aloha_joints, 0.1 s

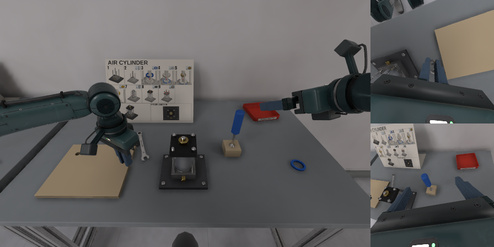R joints 100 80 -86 130 69 -53 -141, 483 -257 280, 77 28 -57, 34 -94 0, 110. L joints 89 46 -91 109 89 -88 33, 432 180 109, 0 0 -100, 51 86 0, 12. Torso joints 356. Base. Head 0 38. Camera 116 0 496, 79 0 -62, 0 -100 0
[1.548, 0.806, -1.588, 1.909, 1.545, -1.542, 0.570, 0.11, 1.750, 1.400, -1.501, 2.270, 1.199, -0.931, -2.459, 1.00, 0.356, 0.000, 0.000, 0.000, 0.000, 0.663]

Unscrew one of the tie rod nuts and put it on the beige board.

[1.524, 0.889, -1.651, 1.906, 1.506, -1.469, 0.130, 0.00, 1.759, 1.397, -1.495, 2.266, 1.212, -0.942, -2.464, 1.00, 0.352, 0.000, 0.000, 0.000, 0.002, 0.661]
